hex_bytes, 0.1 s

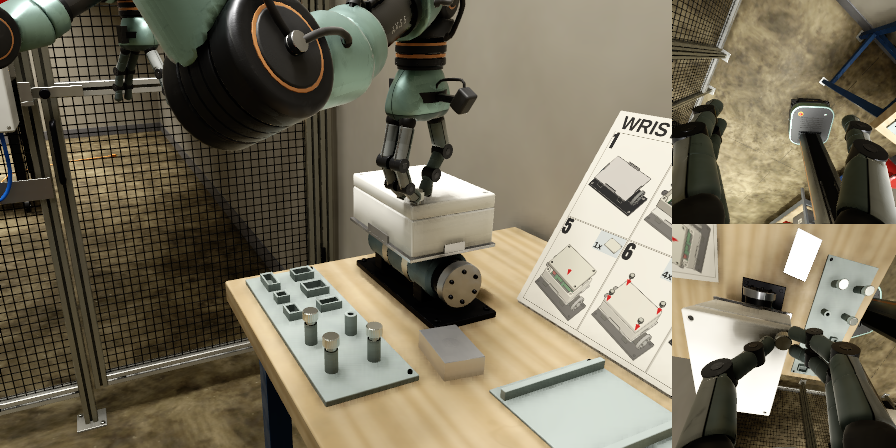R 99 204 691, 0 100 1, -78 0 -63, 15, tips 0 -19 146, 12 13 147, -12 13 147. L -381 141 1144, 0 100 0, 82 0 -57, 126, tips 0 75 145, 12 -74 147, -12 -74 147. Base. Camera 384, 0 34 94, 100 1 0

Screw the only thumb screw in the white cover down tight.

8038057FE800802990E6E8008008008008008008007E6804800800800800800800000800800800800800800800800800800800800
